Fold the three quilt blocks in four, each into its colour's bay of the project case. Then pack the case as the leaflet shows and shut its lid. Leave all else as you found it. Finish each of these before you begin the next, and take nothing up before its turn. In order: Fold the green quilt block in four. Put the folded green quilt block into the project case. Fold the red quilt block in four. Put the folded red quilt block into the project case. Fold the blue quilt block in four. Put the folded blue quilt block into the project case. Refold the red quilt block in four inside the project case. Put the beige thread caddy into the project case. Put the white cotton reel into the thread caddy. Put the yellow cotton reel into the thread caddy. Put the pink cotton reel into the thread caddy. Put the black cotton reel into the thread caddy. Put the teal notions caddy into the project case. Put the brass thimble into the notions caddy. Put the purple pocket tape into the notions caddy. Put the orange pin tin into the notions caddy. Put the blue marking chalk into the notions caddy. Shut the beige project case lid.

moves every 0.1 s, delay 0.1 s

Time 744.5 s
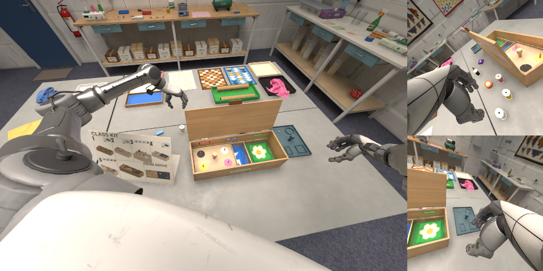C554 R631620316478597513550500587049t513518634i525583635m507584635r489584631e652520219 L463639402500600499401500486051t513483634i525416635m506416635r489415631e389578329 E520554

L500545498e512520499
L500546499
L499544499
L499538498
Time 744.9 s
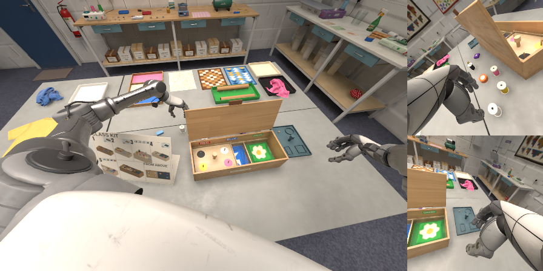C554 R631620316478597513550500587049t513518634i525583635m507584635r489584631e652520219 L463659402500600499401500486051t513483634i525416635m506416635r489415631e394587328 E520554

L500528498
L500514498
L499504499
hold
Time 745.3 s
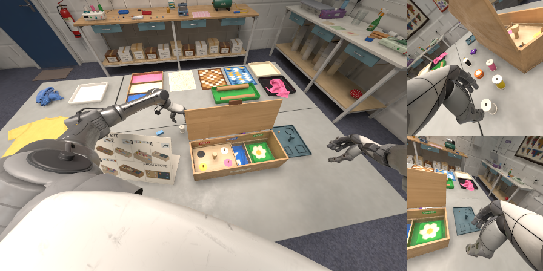C554 R631620316478597513550500587049t513518634i525583635m507584635r489584631e652520219 L463670401500600499401500486051t513483634i525416635m506416635r489415631e398594327 E520554

L500499499
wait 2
L500506499
L500513499
L500520500
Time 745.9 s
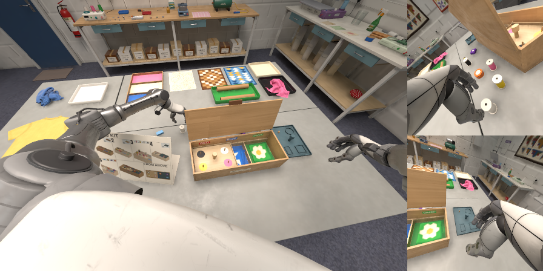C554 R631620316478597513550500587049t513518634i525583635m507584635r489584631e652520219 L463671401500600500401500486051t513483634i525416635m506416635r489415631e398594327 E520554

L499523501
L499525500
L498525499
L499521499
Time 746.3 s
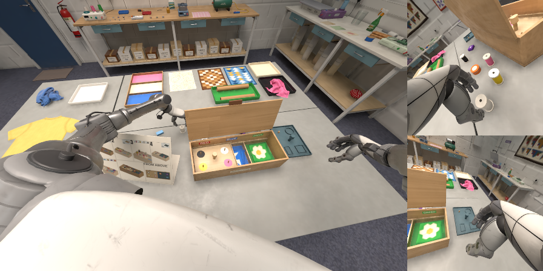C554 R631620316478597513550500587049t513518634i525583635m507584635r489584631e652520219 L463681402500600499401500486051t513483634i525416635m506416635r489415631e403599327 E520554

L500515499
L499507499
hold
hold
